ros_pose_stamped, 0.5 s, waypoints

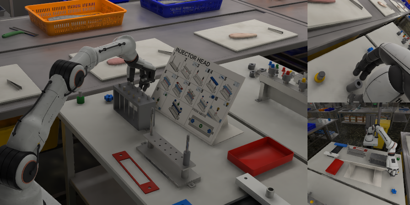R 853 308 896, 0 0 -100, 99 17 0, 47, tips 21 32 177, 34 101 178, 9 100 178, -14 57 94, -30 56 84. Base. Camera -425 -1088 1811, 62 63 -46, 72 -69 4
pose: {position: {x: 0.8527, y: 0.3078, z: 0.8958}, orientation: {x: -0.646, y: -0.764, z: -0.001, w: 0.001}}
gripper: {position: 0.0469}
thumb: {thumb_x: 0.0213, thumb_y: 0.0324, thumb_z: 0.1767}
index: {index_x: 0.0339, index_y: 0.1008, index_z: 0.1785}
middle: {middle_x: 0.0087, middle_y: 0.1004, middle_z: 0.1783}
ring: {ring_x: -0.0139, ring_y: 0.0571, ring_z: 0.0939}
little: {little_x: -0.0302, little_y: 0.0555, little_z: 0.0844}
base: {forward: 0.0000, left: 0.0000, turn_left: 0.000}

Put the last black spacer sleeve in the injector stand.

pose: {position: {x: 0.8529, y: 0.3084, z: 0.8954}, orientation: {x: -0.646, y: -0.763, z: -0.001, w: 0.001}}
gripper: {position: 0.0343}
thumb: {thumb_x: 0.0213, thumb_y: 0.0374, thumb_z: 0.1767}
index: {index_x: 0.0339, index_y: 0.0926, index_z: 0.1785}
middle: {middle_x: 0.0086, middle_y: 0.0933, middle_z: 0.1783}
ring: {ring_x: -0.0139, ring_y: 0.0568, ring_z: 0.0934}
little: {little_x: -0.0307, little_y: 0.0562, little_z: 0.0839}
base: {forward: 0.0000, left: -0.0001, turn_left: 0.000}
